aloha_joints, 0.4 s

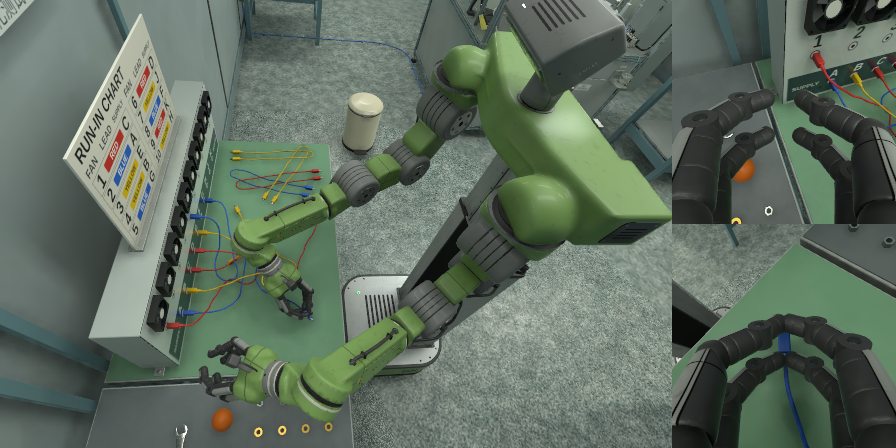R joints -28 28 48 13 91 -130 41, 437 187 61, -54 48 -69, 74 67 -11, 0, tips 18 -4 145, 18 5 145, -18 7 145, -18 -7 145. L joints 33 -19 93 42 70 -93 71, 619 348 217, 78 -28 -56, -34 -94 0, 15, tips 18 16 146, 18 -16 147, -18 -16 147, -18 16 146. Torso joints 695. Base. Camera 473 497 941, -13 -55 -82, -99 7 11
[0.573, -0.339, 1.623, 0.738, 1.226, -1.627, 1.239, 0.12, 0.018, 0.016, 0.146, 0.018, -0.016, 0.147, -0.018, -0.016, 0.147, -0.018, 0.016, 0.146, -0.493, 0.490, 0.843, 0.223, 1.593, -2.275, 0.717, 0.00, 0.018, -0.004, 0.145, 0.018, 0.005, 0.145, -0.018, 0.007, 0.145, -0.018, -0.007, 0.145, 0.695, 0.000, 0.000, 0.000]

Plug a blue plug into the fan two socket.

[0.573, -0.340, 1.623, 0.739, 1.225, -1.626, 1.239, 0.12, 0.018, 0.016, 0.147, 0.018, -0.016, 0.147, -0.018, -0.016, 0.147, -0.018, 0.016, 0.146, -0.545, 0.464, 0.997, 0.253, 1.211, -2.106, 1.161, 0.00, 0.018, 0.026, 0.123, 0.018, -0.037, 0.110, -0.018, -0.035, 0.111, -0.018, 0.035, 0.112, 0.695, 0.000, 0.000, 0.000]
